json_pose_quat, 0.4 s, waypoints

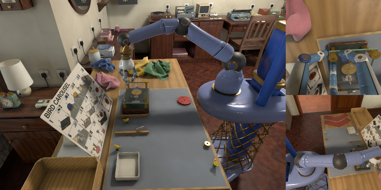R 646 -70 100, 0 0 -100, -80 60 0, 34, tips 0 -25 147, 22 12 146, -22 12 147. Base. Camera 556 849 648, 0 -81 -58, -100 2 -3
{"arm": {"position": [0.646, -0.070, 0.100], "rotation": [0.002, -0.446, 0.895, 0.000], "gripper": 0.034, "thumb": [0.000, -0.025, 0.147], "index": [0.022, 0.012, 0.146], "middle": [-0.022, 0.012, 0.147]}, "base": [0.000, 0.000, 0.000]}

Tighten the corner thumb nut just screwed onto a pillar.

{"arm": {"rotation": [0.002, -0.533, 0.846, 0.000], "gripper": 0.020, "thumb": [0.000, -0.017, 0.147], "index": [0.015, 0.009, 0.146], "middle": [-0.015, 0.008, 0.147]}}
